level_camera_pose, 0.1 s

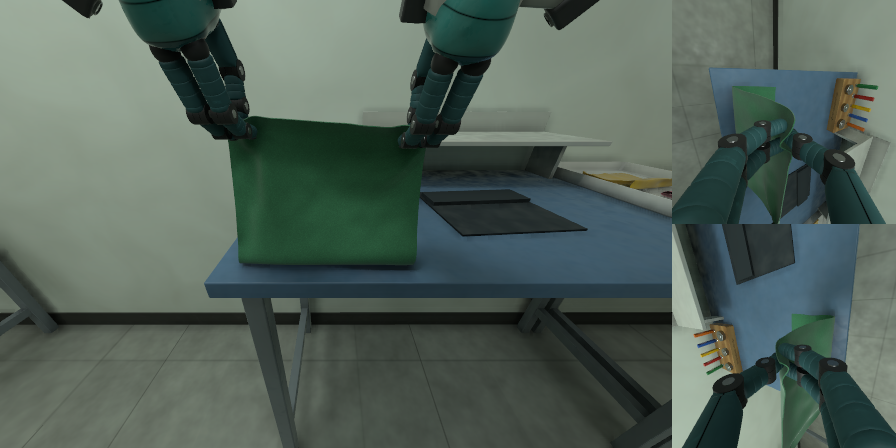R 92 31 277, -2 84 54, -3 53 -84, 0, tips 0 -6 146, 12 2 147, -12 4 147. L -112 22 283, 5 84 54, 3 -54 84, 0, tips 0 7 146, 12 -5 148, -12 -4 146. Base. Head 0 29. Camera 1066, 0 48 88, 100 0 0
R523508319498584554497553416000t500500500i500500500m500500500 L472505321505584554503446584000t500500500i500500500m500500500 B500500500 E500500

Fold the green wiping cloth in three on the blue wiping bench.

R523510321498585553497553415000t500516491i500487493m500488494 L472508323505585553503447585000t500483491i500515493m500512494
